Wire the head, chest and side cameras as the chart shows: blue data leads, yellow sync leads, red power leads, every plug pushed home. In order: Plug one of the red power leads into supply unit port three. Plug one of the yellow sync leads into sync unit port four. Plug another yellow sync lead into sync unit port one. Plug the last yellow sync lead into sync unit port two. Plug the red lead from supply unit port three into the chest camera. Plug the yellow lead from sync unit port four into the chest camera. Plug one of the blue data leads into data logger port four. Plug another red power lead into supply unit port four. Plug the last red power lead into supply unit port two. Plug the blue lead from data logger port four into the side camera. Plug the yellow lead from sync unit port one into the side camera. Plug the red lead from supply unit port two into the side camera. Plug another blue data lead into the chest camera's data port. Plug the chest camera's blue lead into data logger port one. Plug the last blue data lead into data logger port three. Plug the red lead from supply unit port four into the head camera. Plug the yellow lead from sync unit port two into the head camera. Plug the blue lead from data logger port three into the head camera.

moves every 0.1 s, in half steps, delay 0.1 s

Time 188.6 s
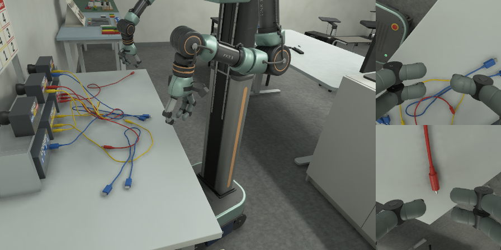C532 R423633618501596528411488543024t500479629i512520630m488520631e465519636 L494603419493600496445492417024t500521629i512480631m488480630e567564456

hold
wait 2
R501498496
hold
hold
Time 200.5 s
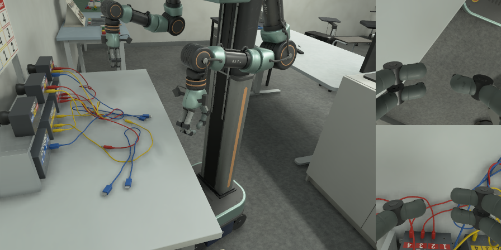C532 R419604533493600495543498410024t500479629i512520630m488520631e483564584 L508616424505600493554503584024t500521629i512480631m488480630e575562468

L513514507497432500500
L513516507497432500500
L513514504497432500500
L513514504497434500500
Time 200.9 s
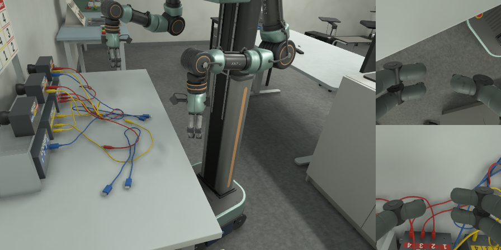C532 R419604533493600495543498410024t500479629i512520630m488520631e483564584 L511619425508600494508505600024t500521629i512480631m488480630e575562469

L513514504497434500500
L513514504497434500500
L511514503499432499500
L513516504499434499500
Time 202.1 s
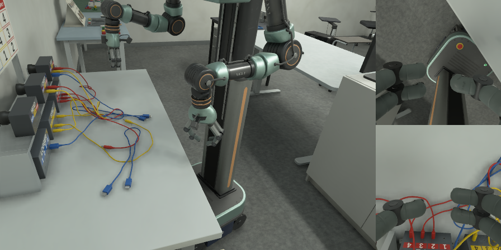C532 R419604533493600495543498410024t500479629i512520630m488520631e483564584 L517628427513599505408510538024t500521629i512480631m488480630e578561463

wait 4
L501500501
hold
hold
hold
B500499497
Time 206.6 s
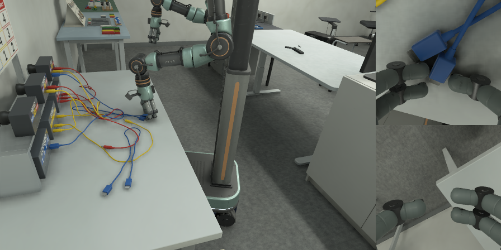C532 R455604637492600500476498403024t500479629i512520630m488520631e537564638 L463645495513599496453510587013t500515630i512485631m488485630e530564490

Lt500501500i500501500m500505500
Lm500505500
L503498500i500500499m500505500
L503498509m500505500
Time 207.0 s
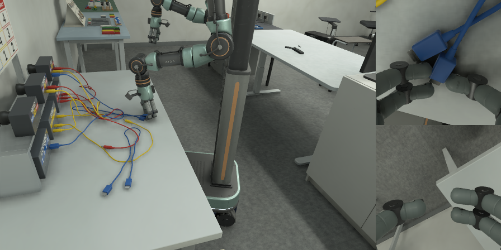C532 R455604637492600500476498403024t500479629i512520630m488520631e537564638 L463645495513599496453510588012t500516630i512486631m488490630e530564490

L501496524501498501500m500505500
L498496535501496501500m500505500
L498498541500494500500t500496498i500503499m500502499
L498498538500494500500t500491496i500507497m500503497
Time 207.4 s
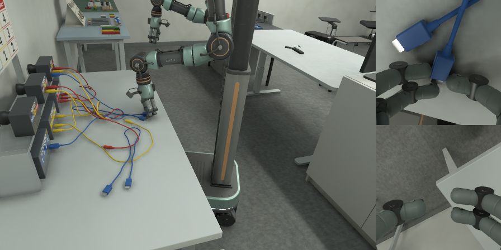C532 R455604637492600500476498403024t500479629i512520630m488520631e537564638 L462645503513599496450510586008t500515629i512486630m488495630e530565496

L498498535500496500500t500489495i500509496m500505496
L498498527500496500500
L500498514i500510495
Lt500491495i500512495m500503498
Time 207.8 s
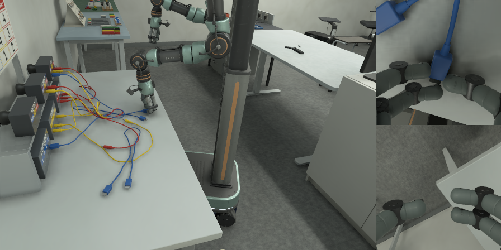C532 R455604637492600500476498403024t500479629i512520630m488520631e537564638 L462645507513599497448510585004t500513629i512485631m488499627e530565502

hold
hold
hold
hold
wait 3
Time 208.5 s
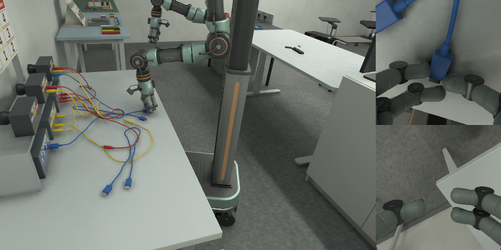C532 R455604637492600500476498403024t500479629i512520630m488520631e537564638 L462645507513599497448510585003t500513629i512485631m488501626e530565502

hold
hold
Li500513493m500501500
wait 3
Lt500493496i500511495
Lt500497498i500504498
Lt500501500i500499500m500499500
Lt500502500i500498500m500498500
Lt500504500i500497500m500496500
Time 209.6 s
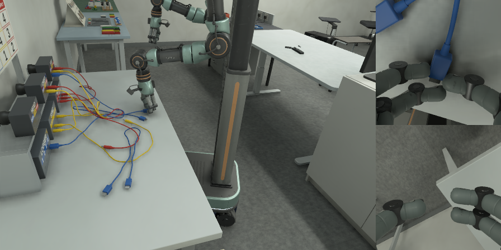C532 R455604637492600500477498403024t500479629i512520630m488520631e537564638 L462645507513599497448510585004t500513630i512484632m488501626e530565502

Lt500505500i500496500m500495501
Lt500509500i500492499m500483502
Lt500506500i500495499m500483503
Lt500503500i500499499m500486503
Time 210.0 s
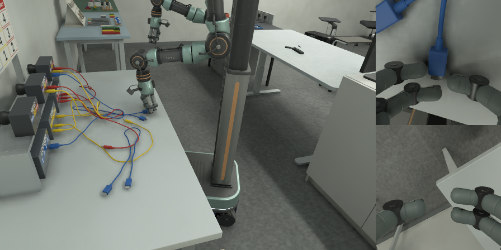C532 R455604637492600500476498403024t500479629i512520630m488520631e537564638 L462644507513599497448510585019t500520630i512478631m488491628e530565502

Li500502500
Lm500496502
Lm500498501
hold
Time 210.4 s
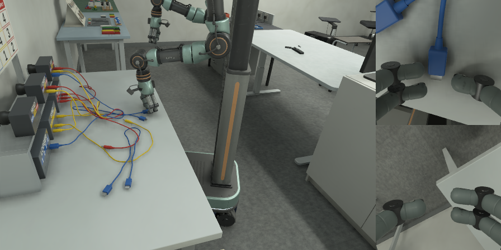C532 R455604637492600500476498403024t500479629i512520630m488520631e537564638 L462644507513599497448510585025t500522630i512479631m488480631e530565502

L497500497499504496500
L492500494497508491500
L489498494497508489500
L492498494497508489500
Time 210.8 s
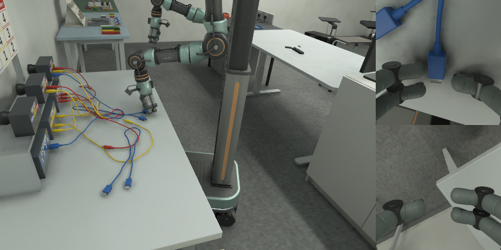C532 R455604637492600500476498403024t500479629i512520630m488520631e537564638 L460644506519598494453514587025t500522630i512479631m488480631e526566502

L489498494497510489500
L489498494497510489500
L489498494496508487500
L489498494496508487500
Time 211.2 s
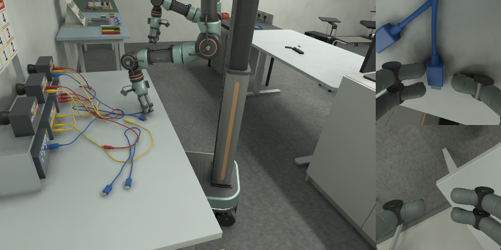C532 R455604637491600500476498403024t500479629i512520630m488520631e537564638 L458644505527596490460520589025t500522630i512479631m488480631e519567503

L490498496496508490500
L493500496497506491500
L497502497
hold
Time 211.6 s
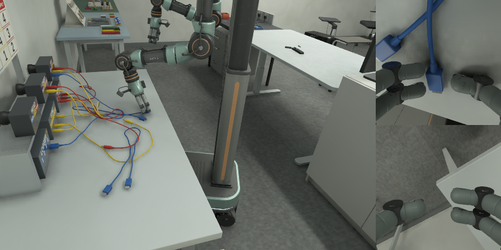C532 R455604637492600500477498403024t500479629i512520630m488520631e537564638 L456644504532594488464523590024t500521629i512479631m488480631e513567504

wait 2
Lt500501501
L501502496499498499500t500496501i500506500m500505500
L502502493499488499500
L500502489500480500500t500496500m500505500
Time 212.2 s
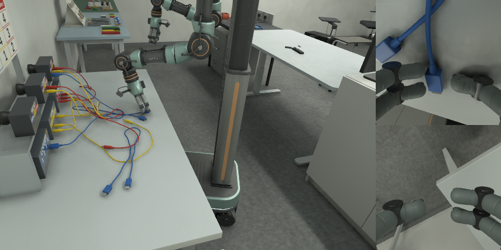C532 R455604637492600500476498403024t500479629i512520630m488520631e537564638 L456644504532594489462524589019t500519630i512483631m488483631e513567503

L500500489499484501500t500497500i500506499m500505500
L499500490499490501500t500497500i500506500m500505500
Lt500497500m500505500
L501500499500498500500t500501500i500505500m500500499
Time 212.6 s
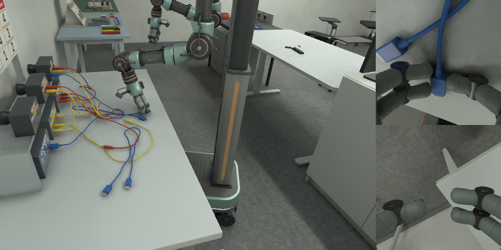C532 R455604637492600500476498403024t500479629i512520630m488520631e537564638 L456644503533594492455523586012t500516630i512488631m488487631e512567501

L501500499i500506500
hold
Lt500497499i500501499m500502500
Lt500495498i500502497m500504499
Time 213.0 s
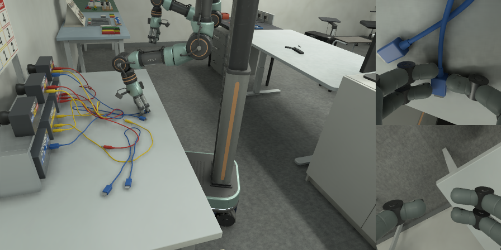C532 R455604637492600500477498403024t500479629i512520630m488520631e537564638 L456644502533594492454524586010t500517629i512492631m488487630e512567501

L501498501t500494498i500503497
L501480499m500505498
L501456499t500494497i500504498
L500428500500502500500t500493497i500505498m500506498
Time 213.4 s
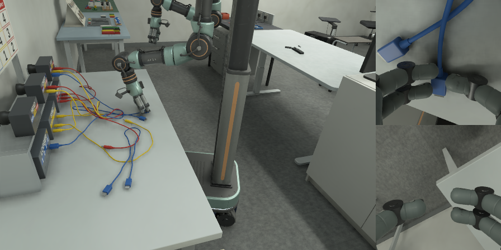C532 R455604637492600500476498403024t500479629i512520630m488520631e537564638 L456640503533594492454523586009t500516630i512492630m488487630e513567500

L501414501500506500500t500493496
L500422497500520500500
L499440490497536500500t500491495i500507496m500507496
L497458486497546500500
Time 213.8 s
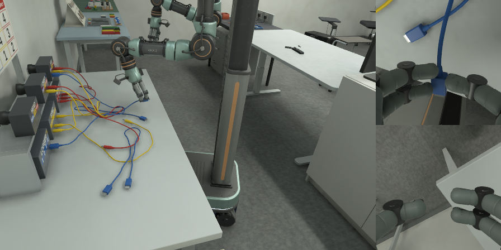C532 R455604637492600500476498403024t500479629i512520630m488520631e537564638 L455626502531594488463523590009t500515630i512492631m488487631e516567501

L496468484499550501500
L497476483499552501500t500490494i500508495m500509495
L496478479499552501500t500489494
L493478476500552503500i500509495
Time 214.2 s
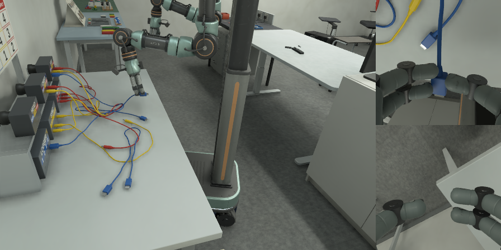C532 R455604637492600500476498403024t500479629i512520630m488520631e537564638 L454619498522594476502524597009t500515630i512492631m488487631e519567505

L492476474500552503500t500488493m500510495
L491474473500554500500
L489474472500556500500t500487492i500510494m500511494
L486474469500560500500
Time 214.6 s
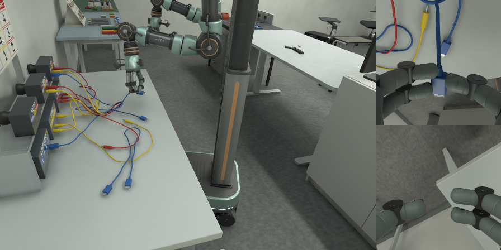C532 R455604637492600500477498403024t500479629i512520630m488520631e537564638 L451615493512595470534524591009t500515630i512492631m488487631e523566502

L484474466499564501500t500486491i500511493
L481472460499568501500i500512493m500512494
L477470459501570501500
L474472459500572500500
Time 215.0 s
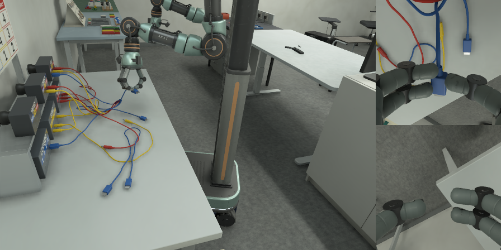C532 R455604637492600500477498403024t500479629i512520630m488520631e537564638 L447610485497595468572525565009t500515630i512492631m488487631e527565491

L471474459500572500500t500484490i500513492m500514493
L464478460500572500500t500483489m500514492
L455480463500572500500
L450486465501572499500t500482488i500514491m500515491
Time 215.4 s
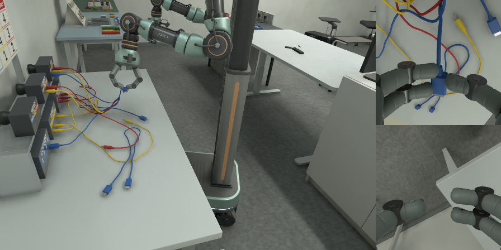C532 R455604637491600500477498403024t500479629i512520630m488520631e537564638 L437604476480595474596524515008t500515630i512492631m488487631e525558469

L445488464503572500500i500515491
L445490467501568501500t500481487i500515490m500516491
L448490472501562501500i500516490
L451490478500556500500
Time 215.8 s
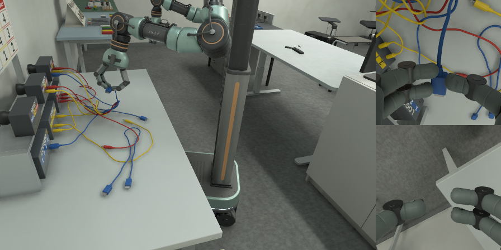C532 R455604637492600500477498403024t500479629i512520630m488520631e537564638 L427603470471595486593524473008t500515631i512492632m488487632e518546450

L455492482500550500500t500480486i500516489m500517490
L458498485501546501500t500482488i500515490m500516491
L461500488501542501500t500484490i500513492m500514493
L461502491499540501500
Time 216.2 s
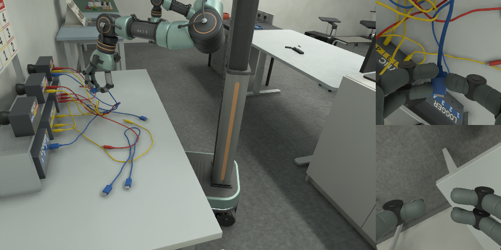C532 R455604637492600500477498403024t500479629i512520630m488520631e537564638 L417602467468595497578524442008t500515631i512492632m488487632e512543446

L461502491499540501500
L463504494500538500500
L462504495500538500500
L462504495500536500500
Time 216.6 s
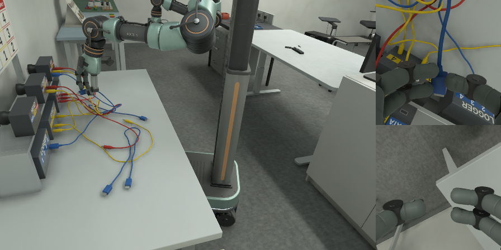C532 R455604637492600500476498403024t500479629i512520630m488520631e537564638 L407604465469595507555524420008t500515631i512492632m488487632e505545449

L463504494500534500500
L462504495499534501500
L459502495499532501500
L452502494500526500500
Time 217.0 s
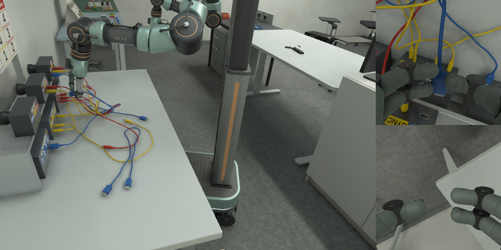C532 R455604637492600500476498403024t500479629i512520630m488520631e537564638 L399605464472595515534524409008t500515631i512492632m488487632e495547454

L446502488500518500500
L448502486t500483489i500514491m500515491
L459502489499504501500t500482488
L476498493
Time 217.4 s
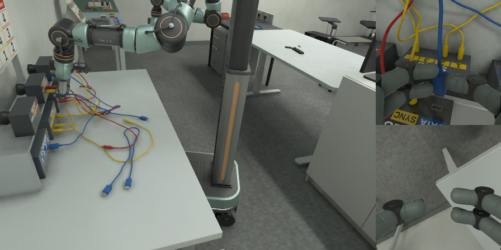C532 R455604637492600500477498403024t500479629i512520630m488520631e537564638 L389606462473595517526525407008t500515631i512492632m488487632e483548460

L493496498t500483489
hold
hold
L501494501494502500500
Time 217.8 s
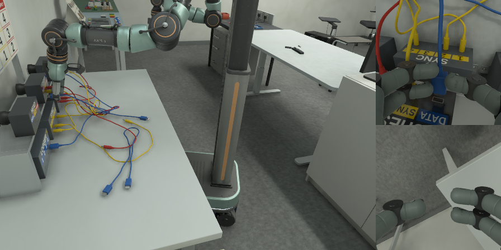C532 R455604637491600500477498403024t500479629i512520630m488520631e537564638 L387606461473595517525524406008t500515631i512492632m488487632e482548460

L499492501492504500500
L493494501493502498500
L492498500
L492498500
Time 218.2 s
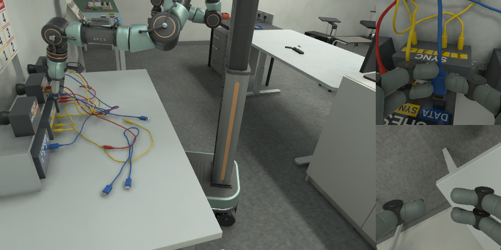C532 R455604637492600500476498403024t500479629i512520630m488520631e537564638 L385605461474596513524520405008t500515631i512492632m488487632e480548462

L492498497
L490496496
L487496496t500482488
L485496496t500481486i500516489m500517489
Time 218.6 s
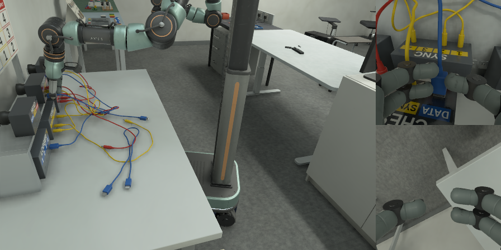C532 R455604637491600500477498403024t500479629i512520630m488520631e537564638 L384605461474596514524520405008t500515631i512492632m488487632e478547463

L485494496t500479485i500518488m500518489
L485494496
hold
hold
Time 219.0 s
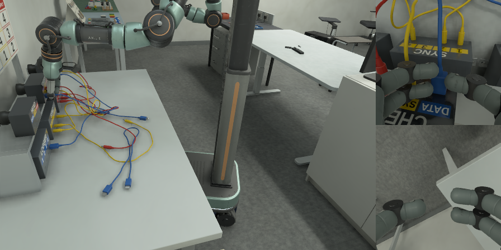C532 R455604637491600500477498403024t500479629i512520630m488520631e537564638 L383605460475596514524520405008t500515631i512492632m488487632e477547464

L499494501t500483489i500514491m500514492
L506494503t500494497i500505498m500505498
L507494504t500501500i500499500m500499500
Lt500502500i500498500m500497500
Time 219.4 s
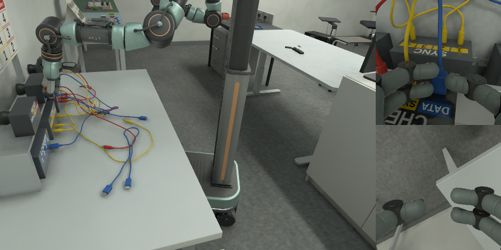C532 R454604637492600500476498403024t500479629i512520630m488520631e537564638 L383605460474596513524520405008t500515631i512492632m488488632e478547463

Lt500504500i500496500m500496500
Lt500504499i500494500m500495500
Lt500508499i500488499m500493499
Lt500504499i500490499m500495499
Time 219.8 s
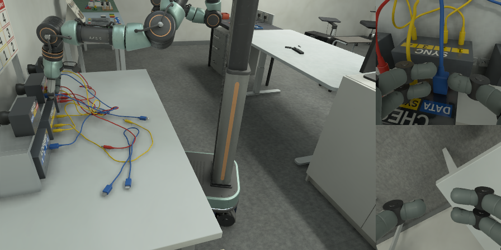C532 R455604637491600500476498403024t500479629i512520630m488520631e537564638 L384605461474596513524520405019t500521631i512486632m488483632e478547463

Lt500501499i500493499m500497499
Lt500498499i500498499
L506494503m500500499
L517482506
